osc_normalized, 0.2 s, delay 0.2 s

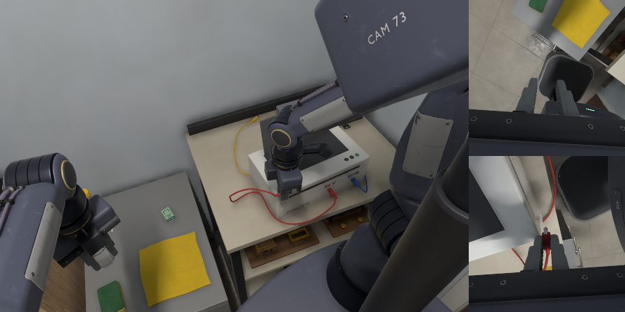R 316 -116 144, 2 3 -100, -92 40 -1, 11. L 332 299 268, -2 1 -100, 26 -97 -1, 27. Base. Camera -61 205 825, 60 -32 -74, -54 -83 -9

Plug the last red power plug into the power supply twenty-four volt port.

[0.035, -0.170, 0.003, 0.015, 0.011, 0.122, 1.00, 0.000, 0.000, 0.000, 0.000, 0.000, 0.000, 0.51, 0.000, 0.000, 0.000]
